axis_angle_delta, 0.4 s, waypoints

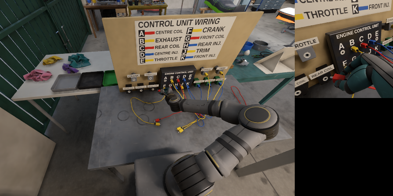R 559 -21 127, 61 55 -57, 66 -75 -1, 3, tips 13 28 104, 13 50 105, 6 38 53. Base. Head -8 49. Camera 17 147 706, 65 -9 -75, -14 -99 0

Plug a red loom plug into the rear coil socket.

position: 0.4 2.9 -2.2; rotation: -0.01 0.00 -1.00 27.4; gripper: 0.0; thumb: 0.3 2.5 -1.1; index: 0.5 -2.5 -1.2; middle: 0.0 0.0 0.0
base: 0.0 0.0 0.0
